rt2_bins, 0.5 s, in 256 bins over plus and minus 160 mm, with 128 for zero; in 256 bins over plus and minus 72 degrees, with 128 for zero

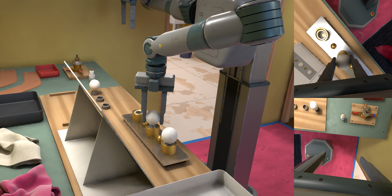R 335 -457 303, 0 0 -100, 0 -100 0, 128. L 490 257 91, 0 0 -100, -86 51 0, 50. Base. Camera 895 1105 567, -37 -84 -39, -92 39 4

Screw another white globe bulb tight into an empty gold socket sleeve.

0 128 128 128 128 128 128 0 128 128 128 128 128 28 160 128 128 128
